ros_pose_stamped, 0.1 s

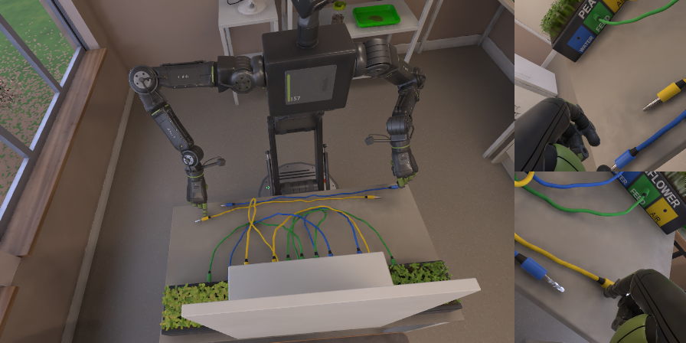R 287 -440 24, -14 -10 -98, 99 0 -14, 71, tips 15 -13 123, 15 104 124, 7 43 75, -10 40 66, -22 39 60. L 304 318 55, 1 19 -98, -100 2 0, 12, tips 17 -28 106, 17 -66 108, 6 -44 74, -10 -40 66, -21 -39 60. Base. Camera 848 -168 1035, -56 -4 -83, 7 99 -10
right_pose: {position: {x: 0.2875, y: -0.4403, z: 0.0236}, orientation: {x: -0.703, y: -0.705, z: 0.086, w: 0.015}}
right_gripper: {position: 0.0712}
right_thumb: {thumb_x: 0.0149, thumb_y: -0.0126, thumb_z: 0.1227}
right_index: {index_x: 0.0152, index_y: 0.1039, index_z: 0.1243}
right_middle: {middle_x: 0.0066, middle_y: 0.0433, middle_z: 0.0745}
right_ring: {ring_x: -0.0099, ring_y: 0.0402, ring_z: 0.0661}
right_little: {little_x: -0.0215, little_y: 0.0388, little_z: 0.0596}
left_pose: {position: {x: 0.3045, y: 0.3178, z: 0.0551}, orientation: {x: -0.698, y: 0.710, z: 0.065, w: 0.069}}
left_gripper: {position: 0.0120}
left_thumb: {thumb_x: 0.0175, thumb_y: -0.0280, thumb_z: 0.1063}
left_index: {index_x: 0.0175, index_y: -0.0661, index_z: 0.1076}
left_middle: {middle_x: 0.0065, middle_y: -0.0438, middle_z: 0.0739}
left_ring: {ring_x: -0.0098, ring_y: -0.0401, ring_z: 0.0660}
left_little: {little_x: -0.0211, little_y: -0.0391, little_z: 0.0598}
base: {forward: 0.0000, left: 0.0000, turn_left: 0.000}

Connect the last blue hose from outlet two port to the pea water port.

right_pose: {position: {x: 0.3102, y: -0.4390, z: 0.0247}, orientation: {x: -0.704, y: -0.705, z: 0.086, w: 0.014}}
right_gripper: {position: 0.0713}
right_thumb: {thumb_x: 0.0148, thumb_y: -0.0127, thumb_z: 0.1227}
right_index: {index_x: 0.0152, index_y: 0.1059, index_z: 0.1242}
right_middle: {middle_x: 0.0066, middle_y: 0.0433, middle_z: 0.0746}
right_ring: {ring_x: -0.0099, ring_y: 0.0402, ring_z: 0.0662}
right_little: {little_x: -0.0213, little_y: 0.0392, little_z: 0.0596}
left_pose: {position: {x: 0.3046, y: 0.3178, z: 0.0551}, orientation: {x: -0.698, y: 0.710, z: 0.065, w: 0.068}}
left_gripper: {position: 0.0122}
left_thumb: {thumb_x: 0.0172, thumb_y: -0.0271, thumb_z: 0.1066}
left_index: {index_x: 0.0175, index_y: -0.0659, index_z: 0.1075}
left_middle: {middle_x: 0.0065, middle_y: -0.0440, middle_z: 0.0733}
left_ring: {ring_x: -0.0099, ring_y: -0.0400, ring_z: 0.0659}
left_little: {little_x: -0.0217, little_y: -0.0393, little_z: 0.0593}
base: {forward: 0.0000, left: -0.0001, turn_left: 0.000}
